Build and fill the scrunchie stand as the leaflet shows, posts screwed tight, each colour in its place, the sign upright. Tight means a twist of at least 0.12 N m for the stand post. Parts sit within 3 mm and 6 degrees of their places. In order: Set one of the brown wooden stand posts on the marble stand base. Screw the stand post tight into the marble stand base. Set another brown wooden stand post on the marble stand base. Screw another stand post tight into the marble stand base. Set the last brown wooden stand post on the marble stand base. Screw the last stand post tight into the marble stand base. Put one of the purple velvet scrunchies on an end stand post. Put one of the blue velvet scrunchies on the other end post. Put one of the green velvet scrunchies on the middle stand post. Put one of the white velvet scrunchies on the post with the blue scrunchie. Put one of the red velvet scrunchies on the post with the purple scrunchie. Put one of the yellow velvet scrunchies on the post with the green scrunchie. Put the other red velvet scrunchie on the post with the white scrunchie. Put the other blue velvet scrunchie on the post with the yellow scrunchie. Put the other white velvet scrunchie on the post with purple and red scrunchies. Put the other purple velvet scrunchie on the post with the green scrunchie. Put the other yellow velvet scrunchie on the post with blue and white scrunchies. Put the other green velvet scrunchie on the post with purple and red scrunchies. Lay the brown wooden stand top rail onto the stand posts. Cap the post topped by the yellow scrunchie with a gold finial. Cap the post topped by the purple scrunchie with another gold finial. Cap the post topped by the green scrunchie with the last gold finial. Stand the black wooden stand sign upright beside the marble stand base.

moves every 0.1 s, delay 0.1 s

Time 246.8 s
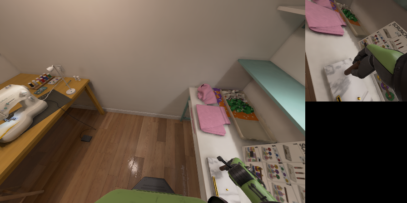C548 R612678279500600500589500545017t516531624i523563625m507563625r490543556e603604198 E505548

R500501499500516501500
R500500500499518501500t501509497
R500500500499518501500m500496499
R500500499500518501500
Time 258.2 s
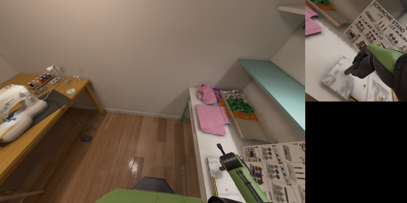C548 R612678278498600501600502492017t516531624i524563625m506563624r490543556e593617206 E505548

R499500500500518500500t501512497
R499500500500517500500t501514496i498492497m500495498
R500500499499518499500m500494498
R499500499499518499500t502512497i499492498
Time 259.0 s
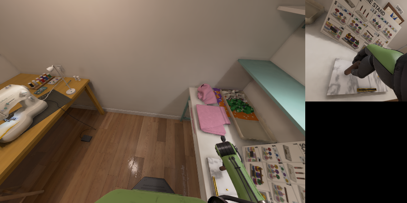C548 R612678279501600500587500450016t516532624i525563625m506563625r490543556e588624217 E505548

Rt500508498i498494498m500497499
Rt500507498
hold
Rt500504499i499497499m500499499
Rt500501500i500500501m500500501
Rt500499500i500502500m500502500
Rt500497500i500503500m500503500
R500500500t500496500i500503500m500504500
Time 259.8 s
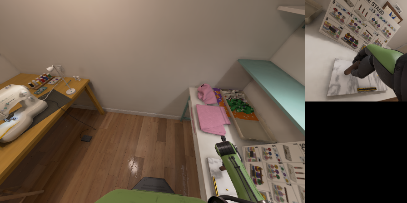C548 R612678278501600500586500450021t516530624i524566626m506565625r490543556e588624217 E505548

Rt500492500i500508500m500508500r500499502
Rt500492500m500507500r500499505
R500500501500500500500r500497506
Rt499497500r500498506
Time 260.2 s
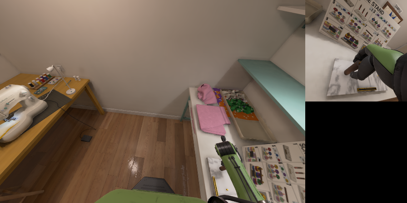C548 R612678279501600500586500450037t516522624i524573626m506573625r490541560e588624217 E505548

Rr500499505
hold
Rt500499500
R500499500500498500500r500500501
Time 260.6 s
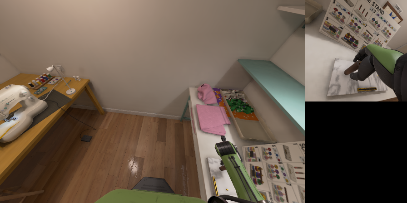C548 R612679279501600500586500450038t515520624i524574626m506573625r490540565e588624217 E505548

R500499500500494500500
R500499499500489501500
R500500499500484501500
R500500500500481501500
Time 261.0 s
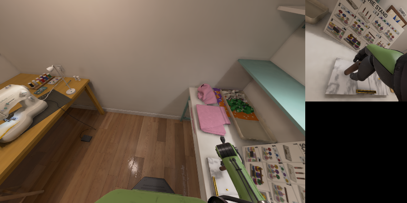C548 R612678278499600500593501463039t515520624i524574626m506573625r490540566e590622213 E505548

R500500500501480501500
R500500500501480500500
R500500500500480500500
R500500500500480500500
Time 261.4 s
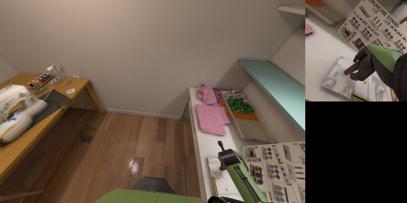C548 R612678279499600500600501492039t515520624i524574626m506573625r490540566e593617207 E505548

R499500500500480500500
R499500500500480500500
R500500500501480499500
R500500500501480499500
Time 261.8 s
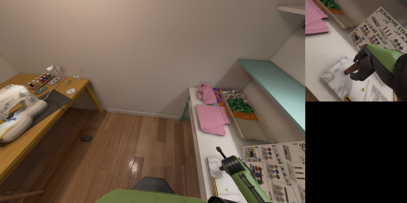C548 R612678279499600500598501522039t515520624i524574626m506573625r490540566e598610201 E505548

R500500500500480499500
R499500500500481499500
R499500500501481500500
R499500500501480500500
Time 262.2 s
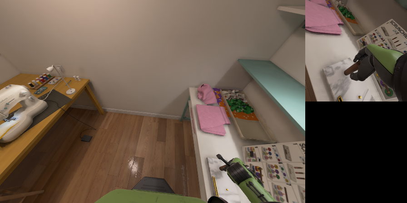C548 R612678279500600500587500549039t515520624i524574626m506573625r490540566e603602197 E505548

R500500499500480500500
R500500499500480500500
R500500500500480500500
R500500500500480500500
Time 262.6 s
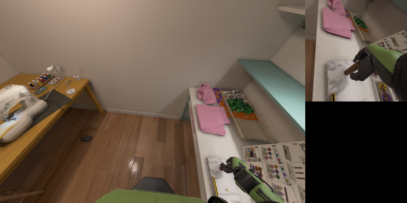C548 R612678278500600501569499573039t515520624i524574626m506573625r490540566e610593197 E505548

R500500500500480500500
R500500500500480501500
R500499500500480501500
R500499500500480500500
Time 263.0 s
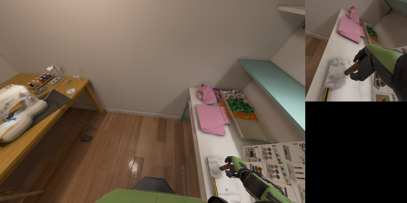C548 R612678278500600500544500590039t515520624i524574626m506573625r490540566e616584200 E505548

R500500500500481500500
R500500500500481500500
R500499500501480500500
R500499500501482500500
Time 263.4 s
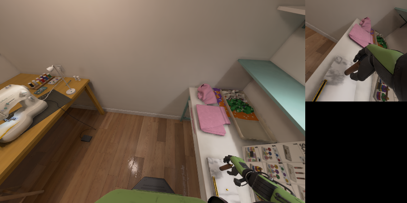C548 R612678278500600500517500599039t515520624i524574626m506573625r490540566e620578204 E505548

R500500500501487500500
R500500500501492500500
hold
hold
